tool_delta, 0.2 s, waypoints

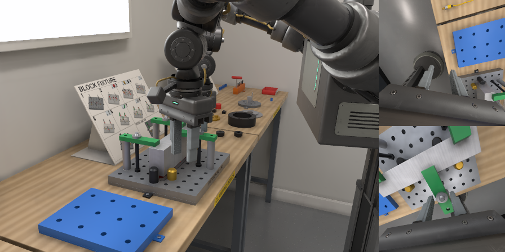R 43 358 1037, 0 100 1, 56 -1 83, 39. L -4 273 652, 0 100 0, -64 0 76, 39. Base. Camera 514, 1 32 95, 100 -3 0

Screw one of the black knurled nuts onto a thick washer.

R500500490500500500500 L500500500501500500501 B500500500
